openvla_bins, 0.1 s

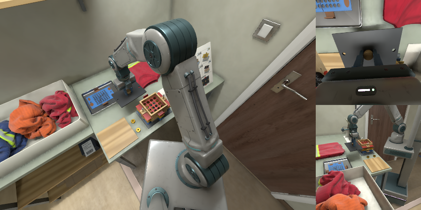R -181 -81 726, 0 54 84, 76 -55 36, 27. Base. Head 6 57. Camera 702, 0 -54 -84

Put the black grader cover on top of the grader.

134 125 119 128 128 128 0 128 128 128 128 128
